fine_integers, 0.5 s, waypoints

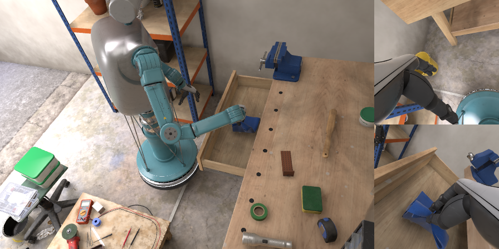R 383 -427 828, 5 5 -100, 71 70 8, 2, tips 15 32 125, 21 48 125, 4 49 125. L 245 -47 708, -28 0 -96, -96 0 28, 96, tips 15 12 123, 21 -106 124, 4 -106 125. Camera -52 -1260 1960, 13 64 -76, 90 -39 -17
38347,-42685,82753,12069,28689,1095,177,1521,3158,12475,2137,4817,12498,365,4852,12543,24462,-4719,70806,20656,-20675,-2985,9600,1516,1194,12311,2122,-10562,12425,409,-10616,12531

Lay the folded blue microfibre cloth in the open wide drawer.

33803,-47105,77374,12109,28821,554,0,2108,7494,10261,1758,2135,10932,561,3389,11661,24480,-4720,70790,20659,-20678,-2986,9600,1516,1193,12311,2122,-10561,12426,409,-10615,12531
